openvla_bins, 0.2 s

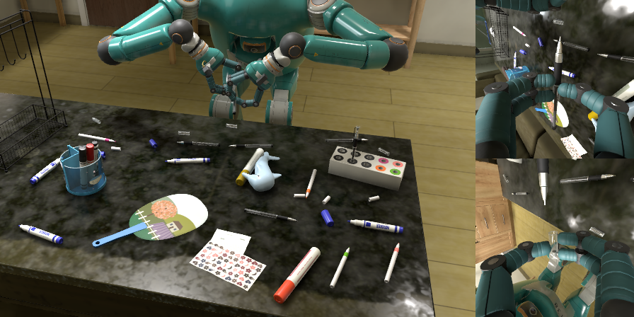R -11 -222 1489, 66 62 43, -75 57 33, 7, tips 0 -13 129, 12 11 131, -12 11 131. L -15 -169 1392, -71 58 40, 71 58 40, 2, tips 0 12 129, 12 -7 130, -12 -7 130. Base. Camera 1277, 0 -82 -57

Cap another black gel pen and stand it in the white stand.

131 127 119 132 138 124 0 128 128 128 128 128 128 128 128 128 127 126 131 128 128 128 0 128 128 128 128 128 128 128 128 128 128 128 128
